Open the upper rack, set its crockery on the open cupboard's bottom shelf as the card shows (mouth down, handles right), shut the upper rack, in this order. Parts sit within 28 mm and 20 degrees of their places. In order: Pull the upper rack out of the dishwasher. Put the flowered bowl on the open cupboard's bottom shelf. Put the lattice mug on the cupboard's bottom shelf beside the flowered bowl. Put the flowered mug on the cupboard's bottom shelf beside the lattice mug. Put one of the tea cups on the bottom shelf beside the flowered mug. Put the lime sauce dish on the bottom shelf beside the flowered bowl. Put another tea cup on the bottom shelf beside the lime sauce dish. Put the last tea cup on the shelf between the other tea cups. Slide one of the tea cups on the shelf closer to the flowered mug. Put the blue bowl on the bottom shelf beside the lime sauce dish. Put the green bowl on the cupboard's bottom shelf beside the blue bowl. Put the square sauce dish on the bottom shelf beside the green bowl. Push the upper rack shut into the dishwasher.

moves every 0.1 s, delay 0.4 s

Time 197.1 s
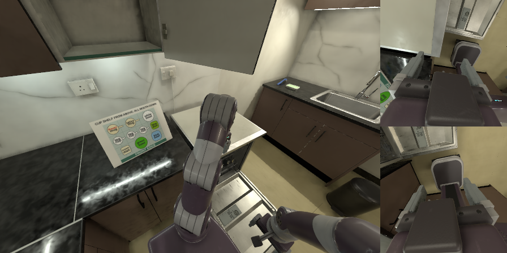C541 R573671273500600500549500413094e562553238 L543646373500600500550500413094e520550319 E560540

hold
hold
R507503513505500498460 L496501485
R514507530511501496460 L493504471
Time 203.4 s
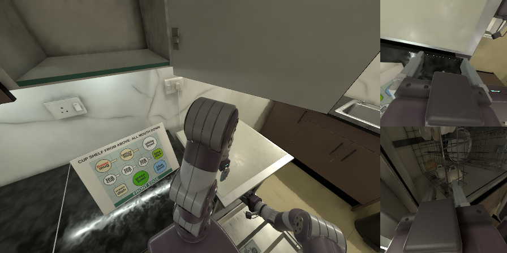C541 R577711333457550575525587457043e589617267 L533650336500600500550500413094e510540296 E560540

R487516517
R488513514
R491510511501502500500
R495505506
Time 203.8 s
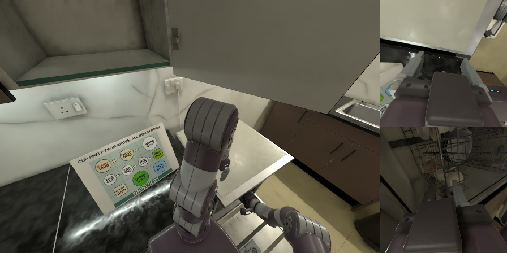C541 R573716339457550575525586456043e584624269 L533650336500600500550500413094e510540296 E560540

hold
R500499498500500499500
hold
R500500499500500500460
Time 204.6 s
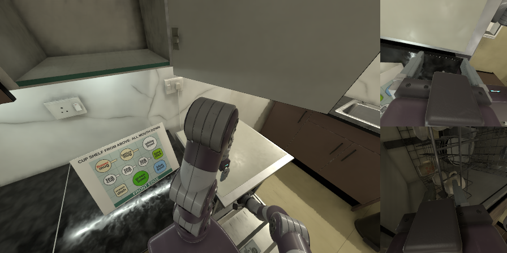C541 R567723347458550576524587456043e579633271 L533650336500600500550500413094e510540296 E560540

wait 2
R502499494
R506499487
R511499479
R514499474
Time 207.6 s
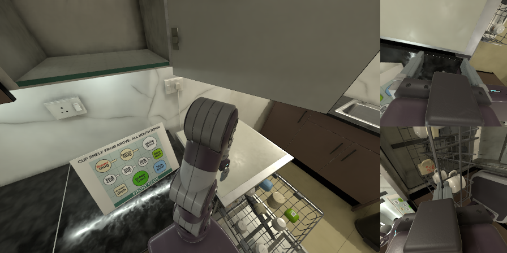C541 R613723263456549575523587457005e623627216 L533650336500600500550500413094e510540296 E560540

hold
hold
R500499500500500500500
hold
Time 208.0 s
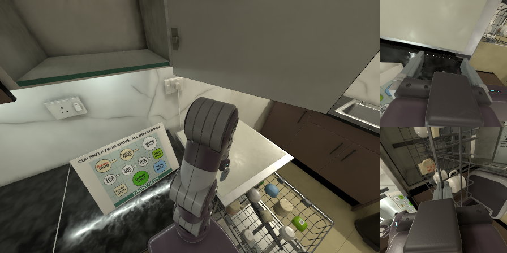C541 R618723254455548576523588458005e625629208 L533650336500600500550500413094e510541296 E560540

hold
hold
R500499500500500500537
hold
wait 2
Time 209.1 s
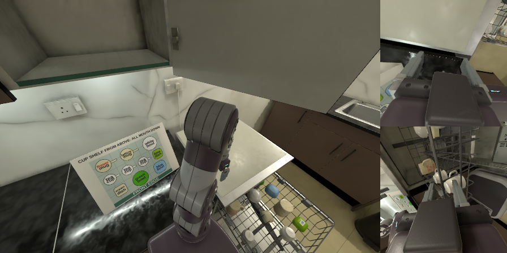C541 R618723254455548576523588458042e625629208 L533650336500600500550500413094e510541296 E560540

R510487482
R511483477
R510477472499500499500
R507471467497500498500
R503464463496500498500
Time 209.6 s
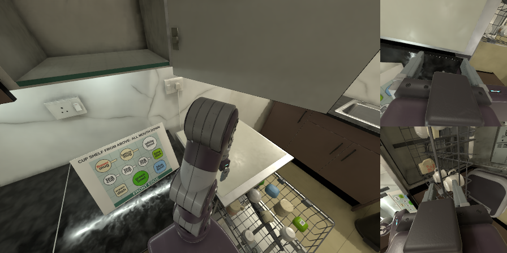C541 R620721250456548576524588458042e625627206 L533650336500600500550500413094e510540296 E560540

R501459460496500498500
R499456458495500497500
R499456458495499497500
R499456458495499498500
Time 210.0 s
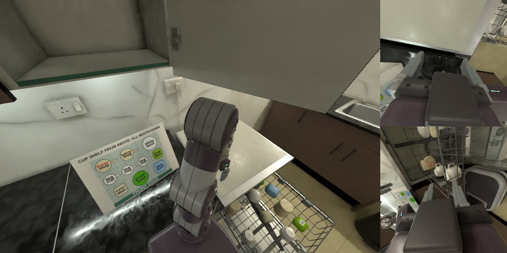C541 R624710237458551574525586455042e626617196 L533650336500600500550500413094e510541297 E560540

R499456457495500498500
R499456457495500497500
R499456458495499497500
R499456458495499498500
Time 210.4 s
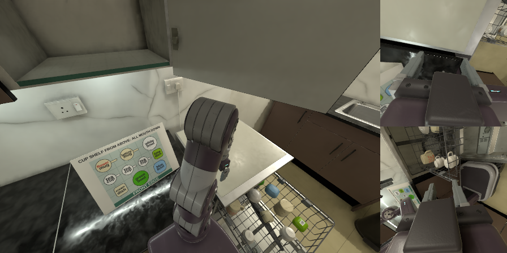C541 R625691218461559571529581449042e621596185 L533650336500600500550500413094e510541297 E560540

R499457459495499498500
R499463465496500498500
R499471473497500499500
R499483484498499500500
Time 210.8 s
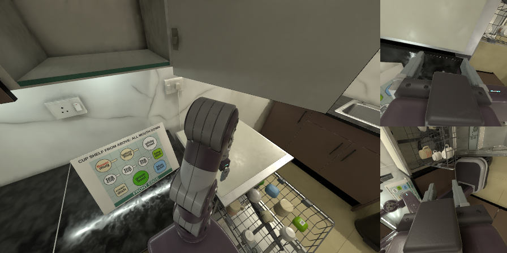C541 R625672199465566566532575442042e611578176 L533650336500600500550500413094e510541297 E560540

R499494495499499500500
R500498500
hold
R499499500
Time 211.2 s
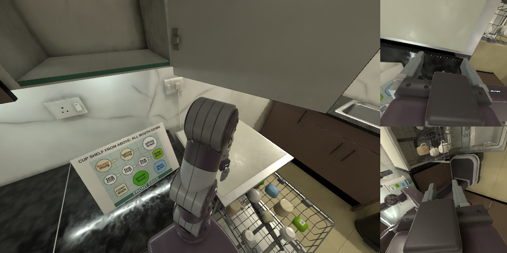C541 R625658185467571563534571438042e602567172 L533650336500600500550500413094e510541297 E560540

hold
B498500500
B492502500
B487504500
B489503500
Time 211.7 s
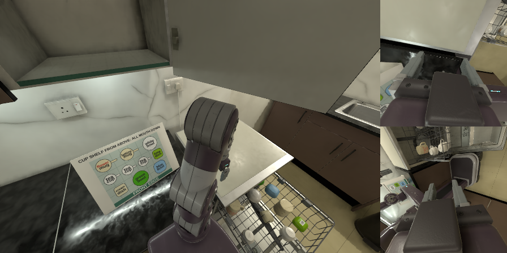C541 R625657185467571562534570438042e601567172 L533650336500600500550500413094e510541297 E560540

hold
hold
hold
hold
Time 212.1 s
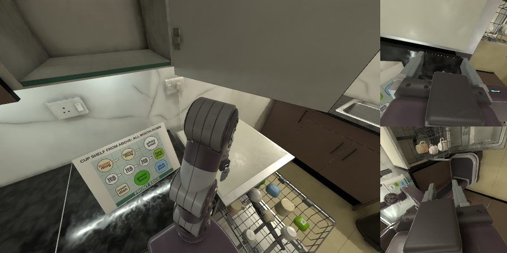C541 R624657184467571562534570438042e600567172 L532650336500600500550500413094e509541297 E560540

hold
hold
R499497500 L499497500
R500491500e500491500 L500491500e500491500
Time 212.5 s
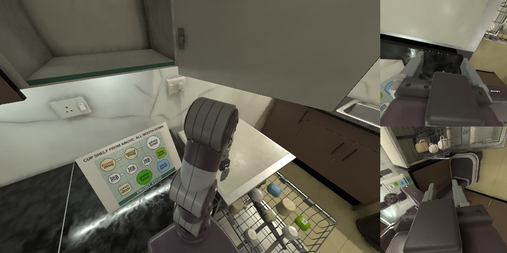C541 R625657184467571562534570438042e601567172 L533650336500600500550500413094e510541297 E560540

R499482500e500482500 L499483501e501482501
R499476500e499477500 L499477501e500478500
R499474501e499477501 L499475500e498479497
R499475501e499478501 L499476500e498479497
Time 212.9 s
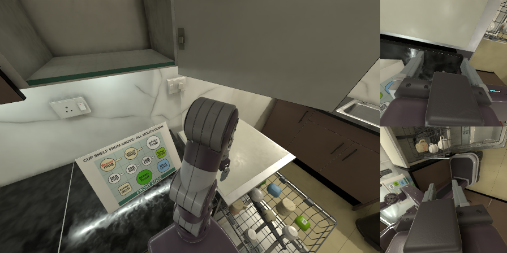C541 R625657184467571562534570438042e602566172 L533650336500600500550500413094e510540296 E560540

R499479500e500480500 L499480500e500480500
R499485500e502484499 L499486500e502481505
Re502491499 L499493500e503489505
L499498501
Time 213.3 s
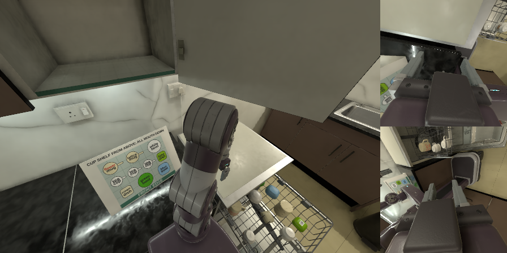C541 R625656184467571562534570438042e601566172 L533649336500600500550500413094e509540296 E560540

hold
hold
hold
L513505494501499497500
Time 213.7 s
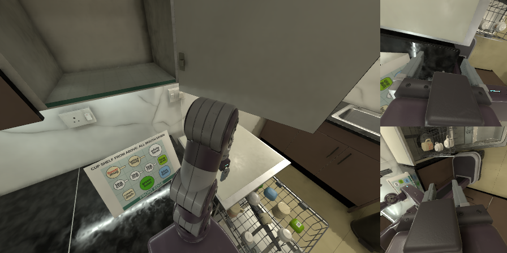C541 R625657184467571562534570438042e602567172 L533650336500600500550500413094e510541297 E560540

L528510487501497493500
L540514481502496490500
L548517477503496488500
L552518473503495488500
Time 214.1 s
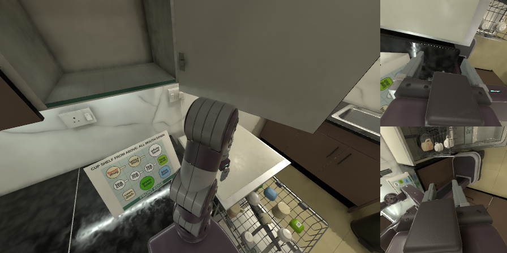C541 R625657184467571562534570438042e602567172 L533650336500600500550500413094e510540297 E560540

L550517472503494489500
L542514476504495491500
L535512480505496492500
L533511482505496493500
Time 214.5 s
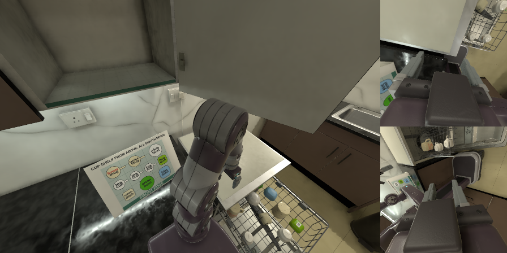C541 R625657184467571562534570438042e601567172 L550656328512599504554497416094e516542298 E560540

L540514481507494493500
L547520480510491493500
L547526484513490493500
L546531490514490494500
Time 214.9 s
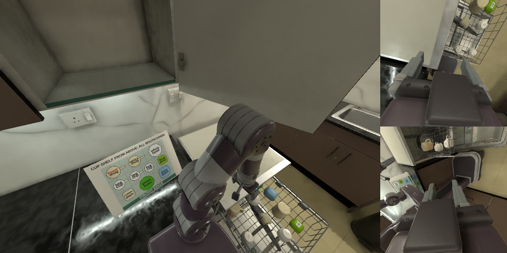C541 R625657185467571562534570438042e601567172 L569665318524596512560495420094e529546298 E560540

L543536499512489495500
L540540507511489495500
L537542514509489495500
L534544518506490496500
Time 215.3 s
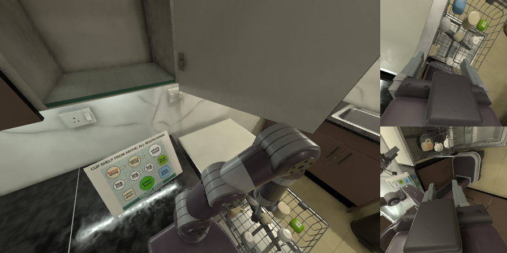C541 R625657185467571562534570438042e601567172 L587675310529591530570501428094e551556290 E560540

L530545523503491496500
L528544526502492496500
L527543528501494496500
L525543530499495495500
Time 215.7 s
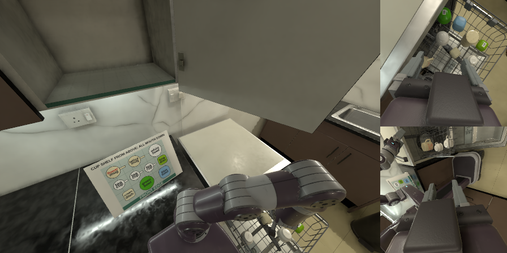C541 R625657185467571562534570438042e601566172 L606693313527583549581508442094e571578284 E560540

L519540529498497495500
L512536526498498496500
L503531522
L495527517500501498500
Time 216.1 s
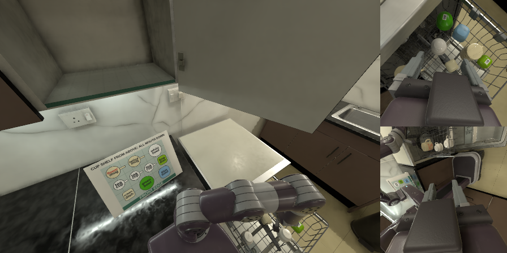C541 R625657185467571562534570438042e601566172 L619713324523580555588506454094e580602289 E560540

L493522514
L493517511
L496510506
L498503503
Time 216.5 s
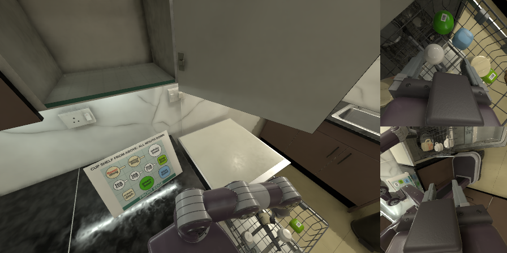C541 R624657184467571562534570438042e601566172 L625729335524580554591501458094e580621298 E560540

hold
hold
hold
L499499500
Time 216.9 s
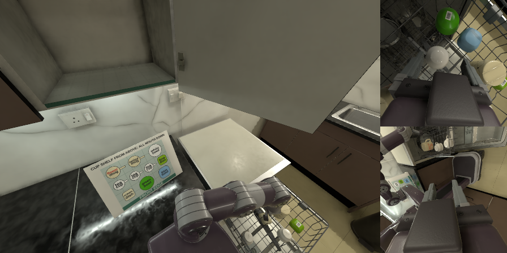C541 R625657184467571562534570438042e601566172 L623737340526580555590500457094e579629301 E560540

hold
L499499501
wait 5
L498500501
L498505504500498500500
L497510508500496500500
L496514510500495499500
L496517511500495499500
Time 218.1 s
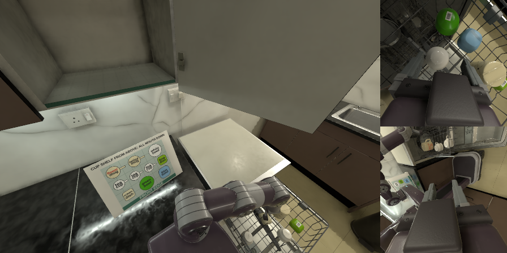C541 R625657184467571562534570438042e601566172 L623737340526580554590500457094e578629301 E560540

L497518511500495500500
L497518509500496500500
L498520505
L499520501
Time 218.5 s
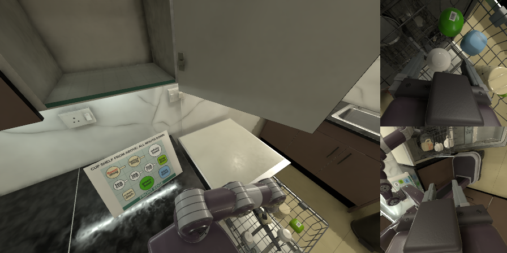C541 R625657184467571562534570438042e601566172 L622742343523580556592500462094e577634303 E560540

L499517500500500499500
L499499500500500500500
hold
hold
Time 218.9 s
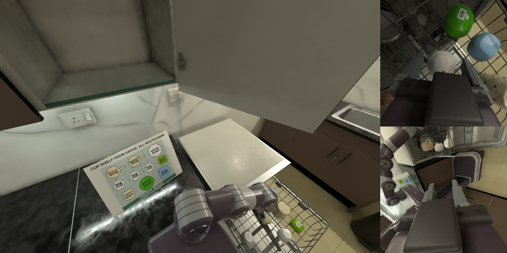C541 R625657184467571562534570438042e601566172 L621751347519580557594500467094e573646303 E560540

hold
hold
hold
R499501500 L499501500
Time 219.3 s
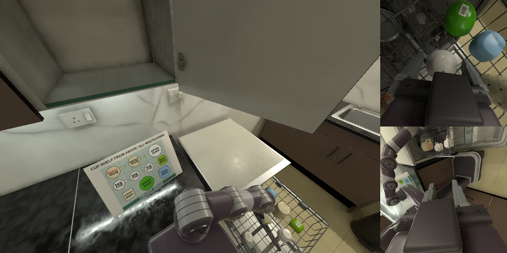C541 R625657184467571562534570438042e601566172 L621753347519580557594501467094e572650303 E560540

R499506500e501508500 L499506500e500507500
R498509501e500511500 L499509500e501510500
R498507501e500509501 L499507500e501507500
hold
hold
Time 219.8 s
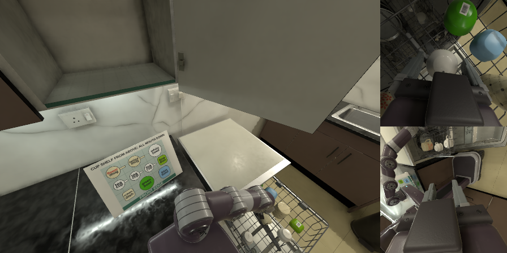C541 R625658184467571562534570438042e601566172 L621753347519580557594500467094e572650303 E560540

hold
hold
hold
L499500501500500499496
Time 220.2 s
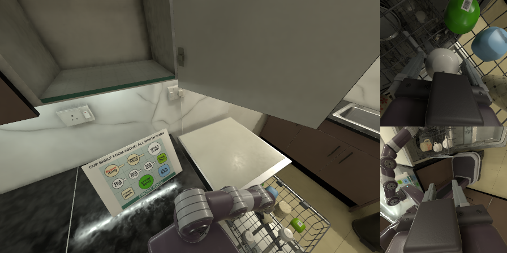C541 R625657184467571562534570438042e601566172 L621753347519580557594500467094e572649303 E560540

hold
L499499500500500500496
hold
L499499500500500500496
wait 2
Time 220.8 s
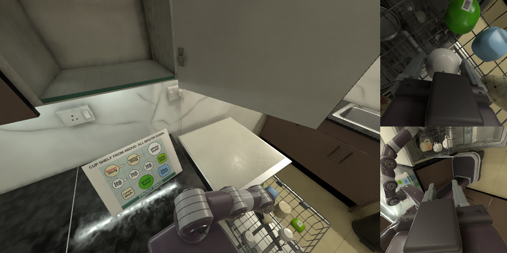C541 R625657184467571562534570438042e601566172 L621753347520580557594500467090e572650303 E560540

hold
L499492500500501499496
L499484500
L500477498
L502471494
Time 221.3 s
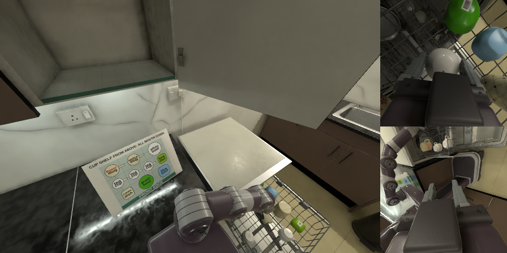C541 R625657185467571562534570438042e601566172 L621753347520580557594500467085e572650303 E560540

L505467488500499501500
L507465484
L509464481
L510463479
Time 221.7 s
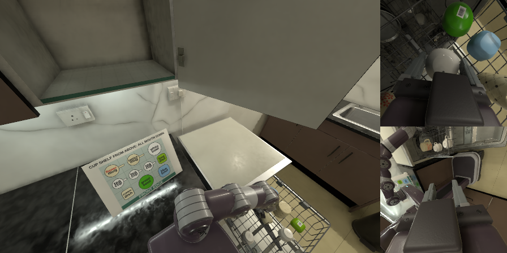C541 R625657184467571562534570438042e601566172 L622746346521580557594499466085e575642304 E560540

L506461477501500500500
L501458477502501501500
L495452476503503501500
L489449476504504500500
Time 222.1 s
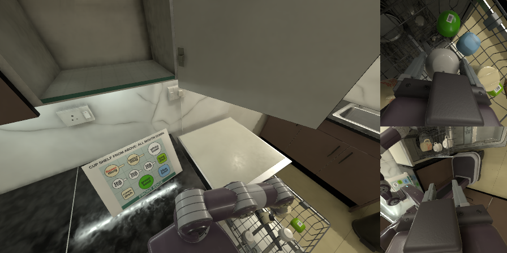C541 R624657184467571562534570438042e601566172 L626730339521580557594500466085e579626299 E560540

L486447477504505499500
L485445478503507497500
L484444481502508495500
L483444484500508494500
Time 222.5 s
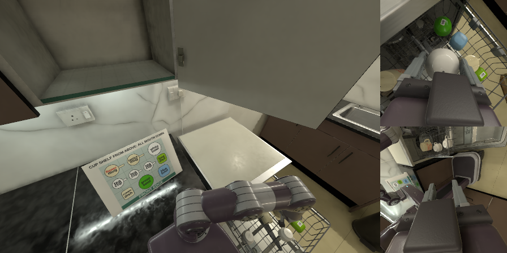C541 R624657185467571562534570438042e601566172 L625711328523578559593501463085e580608291 E560540

L483444487497509493500
L482444490495509492500
L480445497494510491500
L479447504493510490500
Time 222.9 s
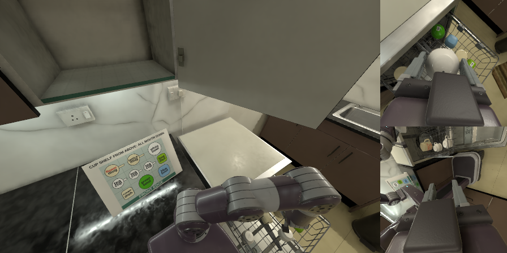C541 R624657185467571562534570438042e601566172 L619687318535574558588497452085e573583284 E560540

L478452512493508490500
L477456520494507491500
L474461529497506493505
L472466536499504494500
